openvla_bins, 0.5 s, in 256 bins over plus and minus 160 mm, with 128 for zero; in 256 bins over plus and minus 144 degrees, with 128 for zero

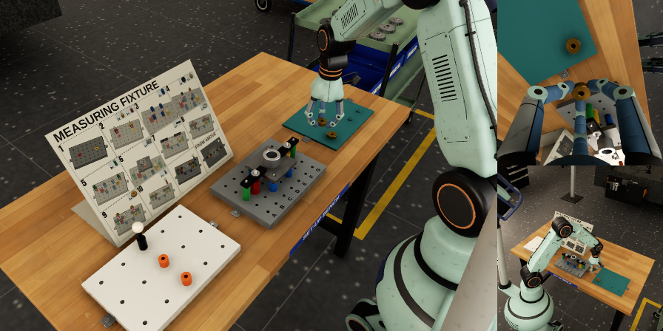R 210 -129 1129, -1 72 69, -10 69 -72, 22, tips 0 -18 147, 18 10 146, -16 10 146. Base. Camera 1619, 1 -73 -69

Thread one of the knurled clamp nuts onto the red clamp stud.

64 161 67 128 110 111 14 128 128 128 128 128 128 128 128 128 128 128 128
